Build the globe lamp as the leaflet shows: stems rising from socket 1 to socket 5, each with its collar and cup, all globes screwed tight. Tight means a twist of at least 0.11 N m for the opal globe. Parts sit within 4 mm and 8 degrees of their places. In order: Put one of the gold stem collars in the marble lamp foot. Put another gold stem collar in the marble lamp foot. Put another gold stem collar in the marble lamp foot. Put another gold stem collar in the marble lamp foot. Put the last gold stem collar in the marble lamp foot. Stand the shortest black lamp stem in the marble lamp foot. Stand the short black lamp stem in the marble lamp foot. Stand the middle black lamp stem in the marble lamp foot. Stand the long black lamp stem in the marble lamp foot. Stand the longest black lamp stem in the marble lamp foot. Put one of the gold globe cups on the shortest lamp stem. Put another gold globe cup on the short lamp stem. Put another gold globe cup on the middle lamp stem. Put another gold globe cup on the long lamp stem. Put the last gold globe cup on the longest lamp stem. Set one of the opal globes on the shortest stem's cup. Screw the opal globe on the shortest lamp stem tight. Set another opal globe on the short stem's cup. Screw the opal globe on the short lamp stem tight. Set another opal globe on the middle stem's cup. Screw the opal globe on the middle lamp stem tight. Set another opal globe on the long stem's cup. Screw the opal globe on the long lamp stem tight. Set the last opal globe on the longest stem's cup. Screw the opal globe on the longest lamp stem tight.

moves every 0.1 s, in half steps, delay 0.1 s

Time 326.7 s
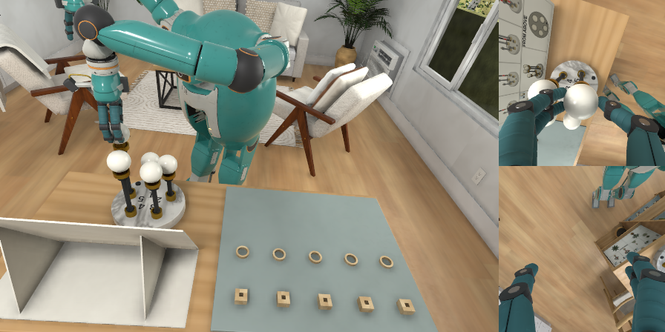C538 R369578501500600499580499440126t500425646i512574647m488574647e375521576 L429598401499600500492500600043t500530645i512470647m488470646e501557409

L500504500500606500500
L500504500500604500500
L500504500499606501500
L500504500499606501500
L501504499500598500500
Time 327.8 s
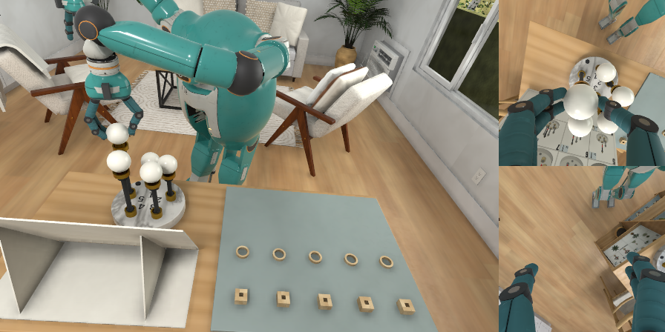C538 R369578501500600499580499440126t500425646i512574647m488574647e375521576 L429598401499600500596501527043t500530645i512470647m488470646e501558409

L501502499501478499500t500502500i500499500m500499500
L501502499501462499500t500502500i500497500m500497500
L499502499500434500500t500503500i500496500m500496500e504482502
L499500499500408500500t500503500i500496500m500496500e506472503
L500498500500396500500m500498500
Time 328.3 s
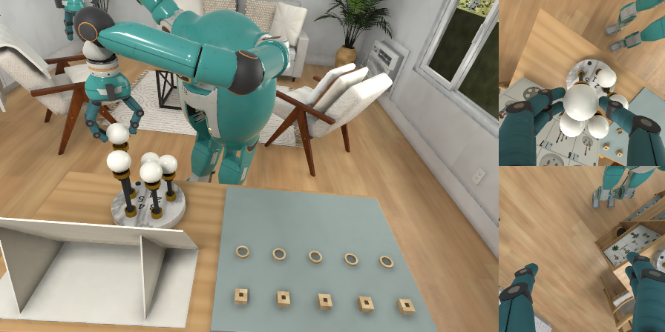C538 R369578501500600499580499440126t500425646i512574647m488574647e375521576 L429599401500600500584500555049t500533645i512468647m488467646e501557409

L500500500500394500500
L500502500500396500500t500501500
L500500500501396501500
L500500500501396501500
L500500500500396500500
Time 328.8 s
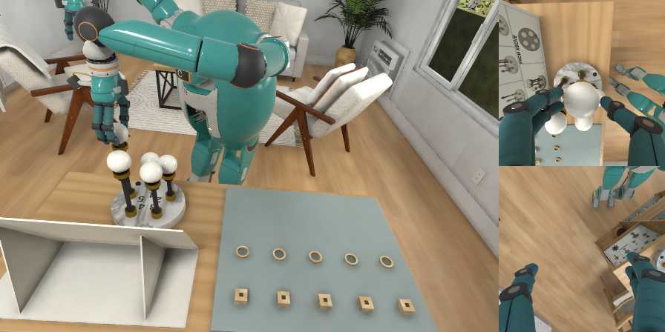C538 R369578501500600499580499440126t500425646i512574647m488574647e375521576 L429599401500600500509500600054t500536645i512465647m488465646e502554409

L499500501501396499500
L499500501501396499500
L500500500500396500500
L500500500500394500500
L500500500500396500500e503486503
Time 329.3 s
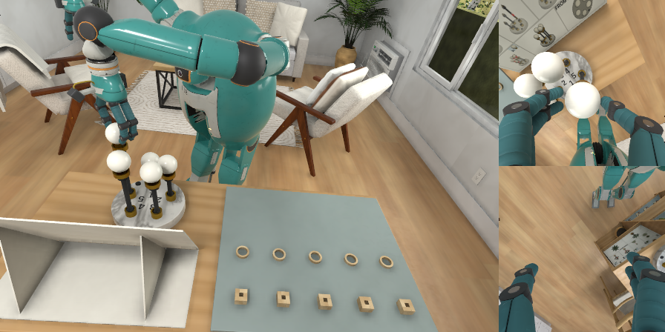C538 R369578501500600499580499440126t500425646i512574647m488574647e375521576 L429598401500600500421500562054t500536645i512465647m488465646e502553409

L500500500501396499500
L500498500501396501500
L500502500500396500500
L501500499501396499500
L500500500501396499500
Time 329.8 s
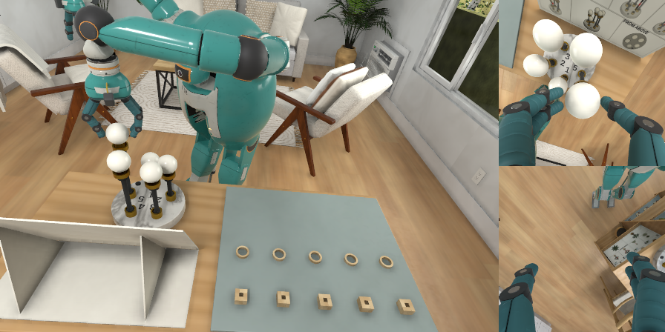C538 R369578501500600499580499440126t500425646i512574647m488574647e375521576 L429598401499600500405499468054t500536645i512465647m488465646e503550410

L500500500500396500500
L500500500500394500500
L500500500500396500500
L500500500500396500500
L500500500503396500500
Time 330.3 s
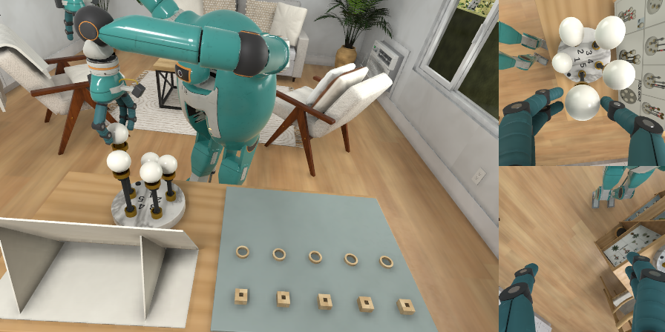C538 R369578501500600499580499440126t500425646i512574647m488574647e375521576 L429598401500600500477500403054t500536645i512465647m488465646e503548411

L500500500503396500500
L500500500500396500500
L500500500500396500500e500482506
L500500500500396500500
L500498500500402500500
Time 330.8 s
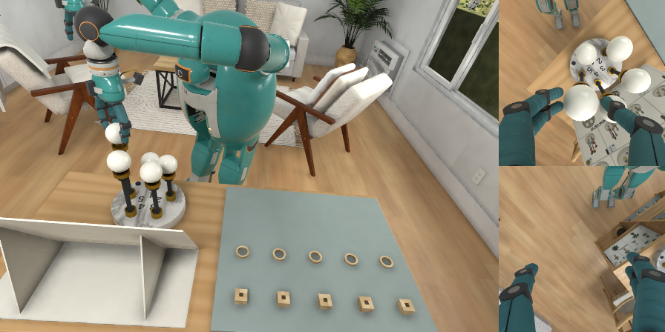C538 R369578501500600499580499440126t500425646i512574647m488574647e375521576 L429598401499600500576500434054t500536645i512465647m488465646e503545411

L500502500501440499500
L499500499500478500500
hold
hold
L500500500500504500500t500496500i500504500m500504500
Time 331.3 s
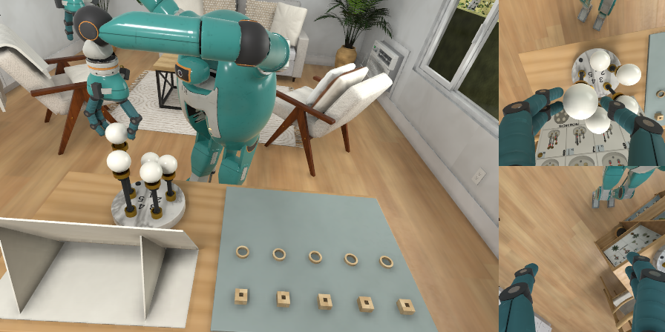C538 R369578501500600499580499440126t500425646i512574647m488574647e375521576 L429598401500600500597500477054t500536645i512465647m488465646e503543412

L500500500500510500500t500495500i500505500
L500500500500522500500m500505500
L500500500500536500500t500495500i500505500m500504500
L500500500500564500500t500499500i500501500m500500501
L500500500500592500500t500492499i500506499m500505500
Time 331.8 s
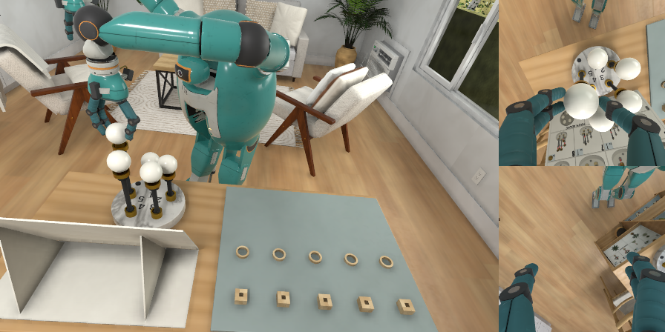C538 R369578501500600499580499440126t500425646i512574647m488574647e375521576 L429598401500600500594500465047t500533645i512468647m488468646e503544412

L501502501500602500500t500484496i500512497m500512497
L500502500500604500500t500479494i500517496m500516496
L500500500500604500500
L500500500500604500500t500479494i500517496m500517496
L500500500499604501500
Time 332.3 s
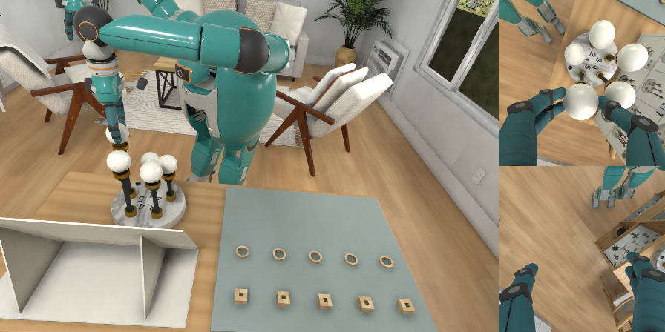C538 R369578501500600499580499440126t500425646i512574647m488574647e375521576 L429598401500600500523500403044t500531645i512470646m488470646e503547411

L500500500499604501500
L501500501500604500500
L500500500500604500500
L500500500499604501500
L500500500499604501500
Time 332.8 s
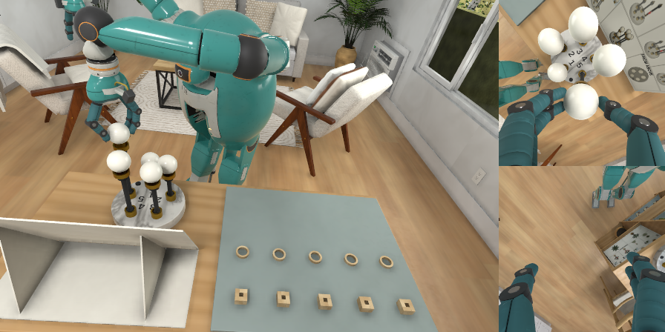C538 R369578501500600499580499440126t500425646i512574647m488574647e375521576 L429599401499600500430500428043t500530645i512470646m488470646e503550410

L500500500499604499500
L500500500499604499500
L500500500500606500500
L501500501500604500500
L501500501500604500500e501500499
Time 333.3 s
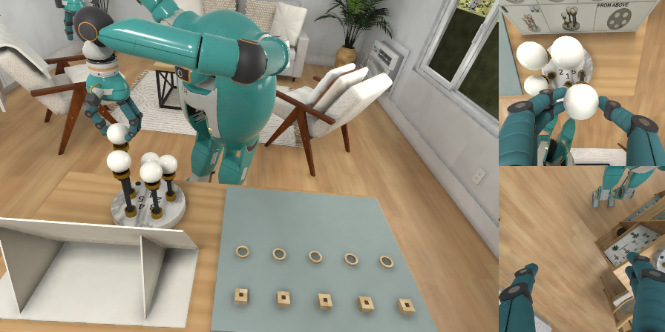C538 R369578501500600499580499440126t500425646i512574647m488574647e375521576 L429599401500600500402500519043t500530645i512470646m488470646e502552410

L500500500500606500500
L500500500499606501500
L500500500499604501500
L501500499500604500500
L500500500500604500500
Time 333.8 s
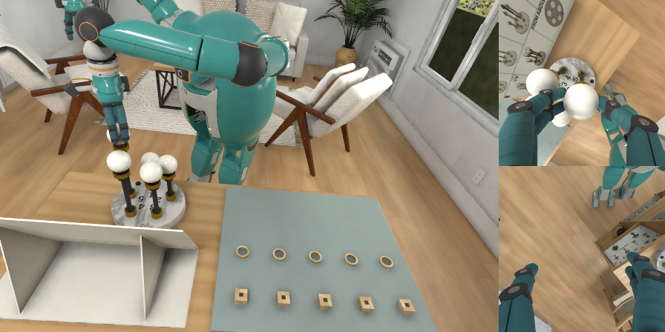C538 R369578501500600499580499440126t500425646i512574647m488574647e375522576 L429599401499600500463500593043t500530645i512470646m488470646e502553409

L499500501500604500500
L500500500500604500500
L500500500500604500500
L500500500500604500500
L501500501500604500500
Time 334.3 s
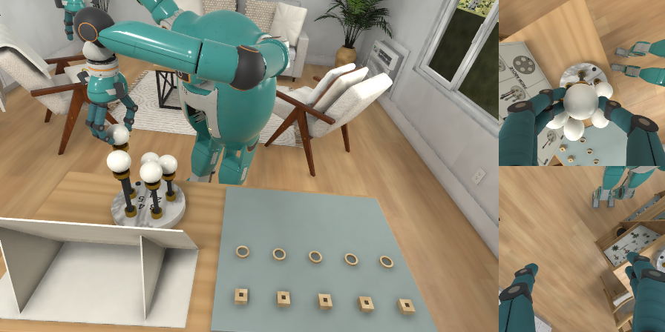C538 R369578501500600499580499440126t500425646i512574647m488574647e375522576 L429599401500600500558500582043t500530645i512470646m488470646e502555409

L501500501499598501500
L500500500500560500500
hold
L500500500500502500500
hold
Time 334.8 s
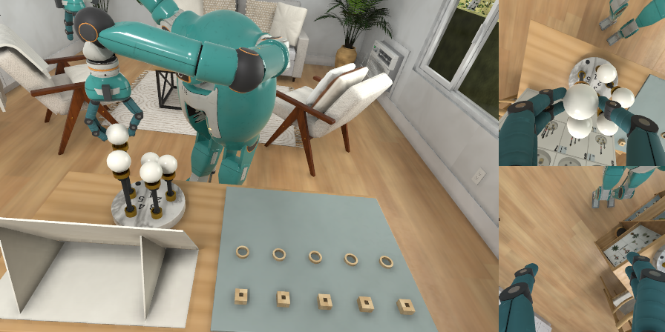C538 R369578501500600499580499440126t500425646i512574647m488574647e375522576 L429599401499600500596500529043t500530645i512470646m488470646e502557409

hold
L501500499500498500500t500484495i500513497m500513497
L500500500500492500500t500495499i500504499m500504499
L500500500500480500500t500501500i500499500m500499500
L500500500501462499500t500502500i500498500m500498500
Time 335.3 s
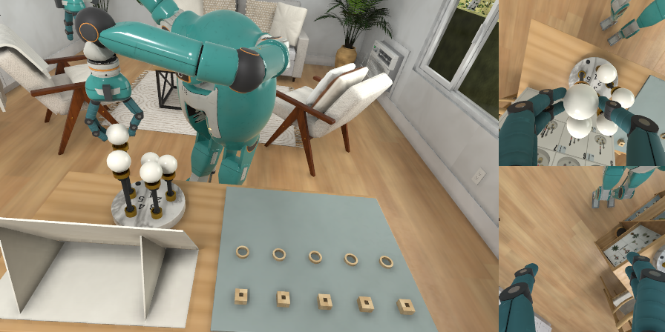C538 R369578501500600499580499440126t500425646i512574647m488574647e375522576 L429599401499600500595501531044t500531645i512470646m488470646e502557409

L500500500501434499500t500503500i500497500m500497500
L500500500500410500500t500503500i500496500m500496500
L500498500500398500500t500503500e503488503
L500498500501396499500m500498500
L500498500501396499500
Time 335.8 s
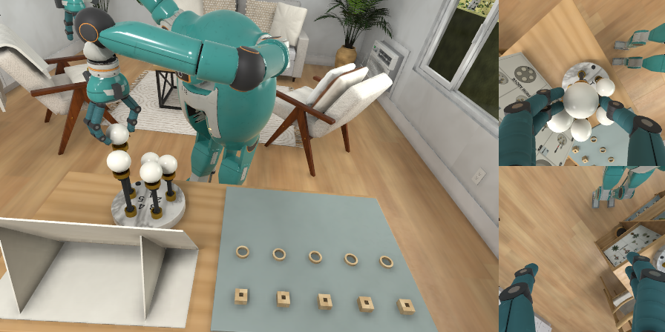C538 R369578501500600499580499440126t500425646i512574647m488574647e375521576 L429599401499600500563500578051t500535645i512466646m488466646e502555409

L500504500500396500500
L500500500500396500500
L500498500500396500500
L500500500500396500500
L499500501500396500500
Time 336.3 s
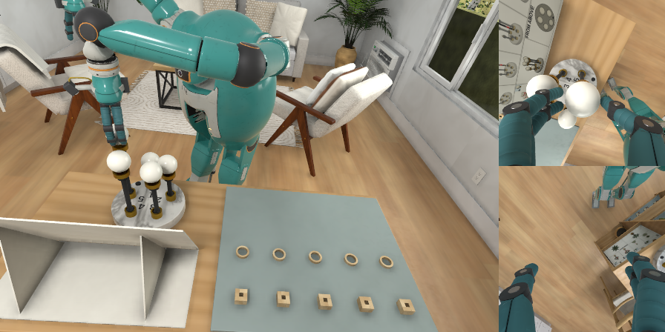C538 R369578501500600499580499440126t500425646i512574647m488574647e375521576 L429599401500600500469500595054t500536645i512465646m488465646e502554409

L499500501501396499500
L500498500501396499500
L500500500500396500500
L500500500500394500500
L500500500500396500500e504486502
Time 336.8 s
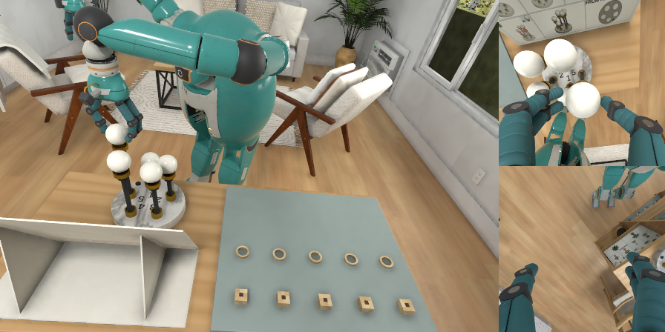C538 R369578501500600499580499440126t500425646i512574647m488574647e375521576 L429599401500600500403500526054t500536645i512465646m488465646e502552410

L500498500500396500500
L500498500500396500500
L500498500500398500500
L500500500501396501500
L500500500501394501500
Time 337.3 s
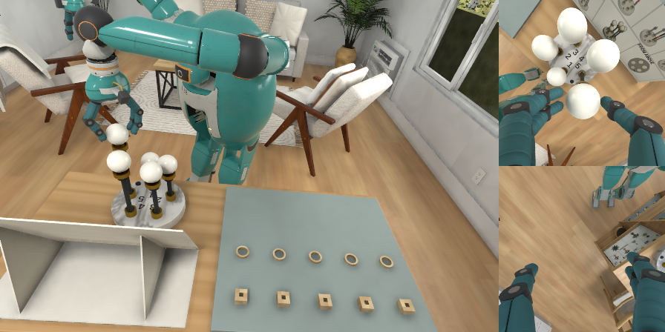C538 R369578501500600499580499440126t500425646i512574647m488574647e375521576 L429598401500600500433500426054t500536645i512465646m488465646e503549410

L501500499501396499500
L500500500501396499500
L499500501500396500500
L500500500500398500500
L500500500500396500500
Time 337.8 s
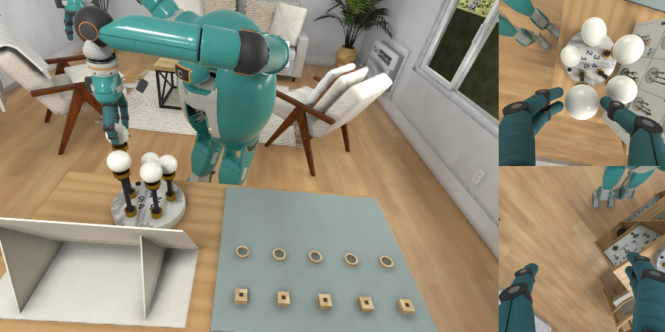C538 R369578501500600499580499440126t500425646i512574647m488574647e375521576 L429599401500600500526500403054t500536645i512465646m488465646e503547411

L500500500503396500500
L500498500503396500500
L500498497500402500500e500484506
L500500500500440500500
L501500501500480500500
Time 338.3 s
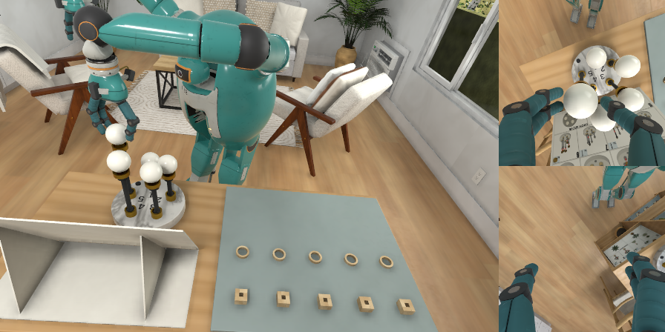C538 R369578501500600499580499440126t500425646i512574647m488574647e375521576 L429598401500600500591500459054t500536645i512465646m488465646e503544412

L500502500
hold
Lt500496500i500504500m500504500
L500500500500504500500t500495500i500505500m500505500
L500500500500508500500
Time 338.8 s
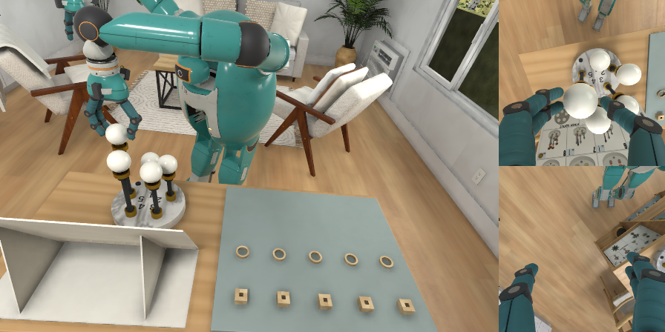C538 R369578501500600499580499440126t500425646i512574647m488574647e375521576 L429598401500600500597500476053t500536645i512465646m488465646e503544412

L500500500500520500500t500495500i500505500m500505500
L500500500500538500500i500502500m500503500
L500500500500566500500t500488497i500508498m500508498
L500500500500590500500t500481494i500514496m500514496
L500502500500602500500t500479493i500516496m500516496
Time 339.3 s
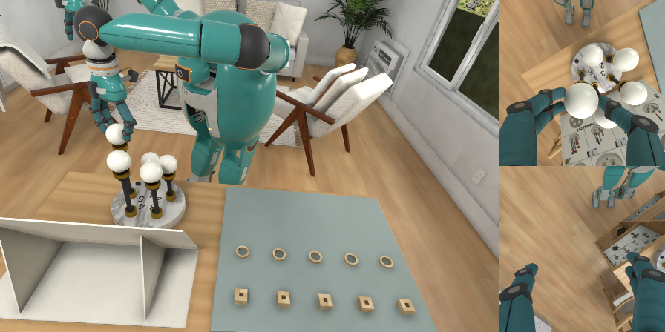C538 R369578501500600499580499440126t500425646i512574647m488574647e375521576 L429598401500600500585500447046t500532646i512469647m488469647e503545412

L500500500499604501500t500479494i500517496m500517496
L500500500499604501500
L501500501500604500500
L500500500500604500500
L500500500500604500500
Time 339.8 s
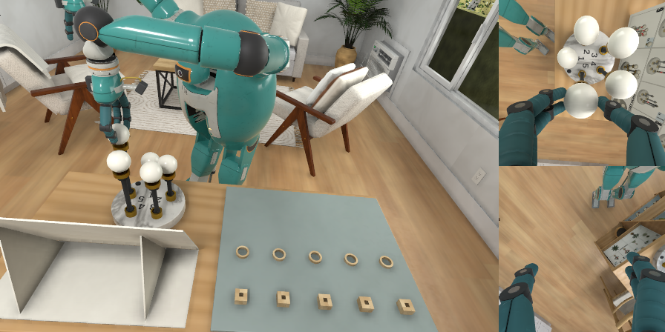C538 R369578501500600499580499440126t500425646i512574647m488574647e375521576 L429598401499600500493500400043t500530645i512470646m488470646e503548411

L500500500499604501500
L500500500499606501500
L501500501499604499500
L500502500499604499500
L500502500500604500500
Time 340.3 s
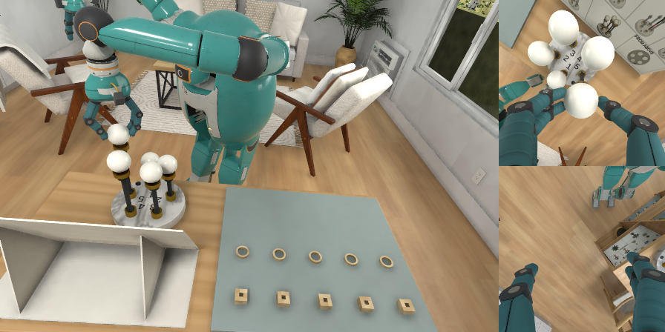C538 R369578501500600499580499440126t500425646i512574647m488574647e375521576 L429599401500600500412500452043t500530645i512470646m488470646e503551410

L500500500500604500500e500502500
L500500500500604500500
L500500500500604500500
L500502500500604500500
L500502500500604500500
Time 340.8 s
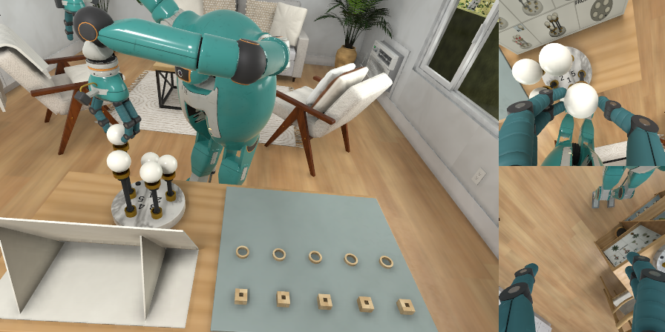C538 R369578501500600499580499440126t500425646i512574647m488574647e375521576 L429599401500600500408500538043t500530645i512470646m488470646e502552410

L501502501499604501500
L500502500499604501500
L501500499500604500500
L500500500500604500500
L500502500499602501500
